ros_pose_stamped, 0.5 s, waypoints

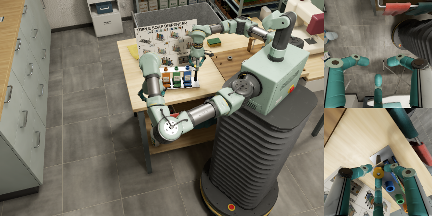R 505 -49 131, 0 0 -100, 23 97 0, 31, tips 0 -24 146, 20 12 146, -20 13 146. L 321 460 314, 0 0 -100, 0 -100 0, 44, tips 0 30 132, 26 -15 133, -26 -15 133. Base. Camera -363 997 1231, 51 -44 -74, -68 -73 -4
right_pose: {position: {x: 0.5055, y: -0.0494, z: 0.1310}, orientation: {x: -0.117, y: -0.993, z: 0.000, w: 0.001}}
right_gripper: {position: 0.0314}
right_thumb: {thumb_x: 0.0000, thumb_y: -0.0236, thumb_z: 0.1457}
right_index: {index_x: 0.0204, index_y: 0.0123, index_z: 0.1458}
right_middle: {middle_x: -0.0198, middle_y: 0.0129, middle_z: 0.1456}
left_pose: {position: {x: 0.3210, y: 0.4598, z: 0.3144}, orientation: {x: 1.000, y: -0.002, z: 0.001, w: 0.001}}
left_gripper: {position: 0.0440}
left_thumb: {thumb_x: 0.0000, thumb_y: 0.0300, thumb_z: 0.1323}
left_index: {index_x: 0.0261, index_y: -0.0147, index_z: 0.1326}
left_middle: {middle_x: -0.0263, middle_y: -0.0146, middle_z: 0.1328}
base: {forward: 0.0000, left: 0.0000, turn_left: 0.000}

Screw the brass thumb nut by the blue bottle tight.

right_pose: {position: {x: 0.5049, y: -0.0486, z: 0.1322}, orientation: {x: 0.422, y: -0.907, z: 0.002, w: 0.001}}
right_gripper: {position: 0.0354}
right_thumb: {thumb_x: 0.0000, thumb_y: -0.0256, thumb_z: 0.1467}
right_index: {index_x: 0.0216, index_y: 0.0126, index_z: 0.1456}
right_middle: {middle_x: -0.0224, middle_y: 0.0137, middle_z: 0.1462}
left_pose: {position: {x: 0.3211, y: 0.4600, z: 0.3142}, orientation: {x: 1.000, y: -0.002, z: 0.000, w: 0.001}}
left_gripper: {position: 0.0437}
left_thumb: {thumb_x: 0.0000, thumb_y: 0.0295, thumb_z: 0.1323}
left_index: {index_x: 0.0262, index_y: -0.0148, index_z: 0.1325}
base: {forward: 0.0000, left: -0.0001, turn_left: 0.000}
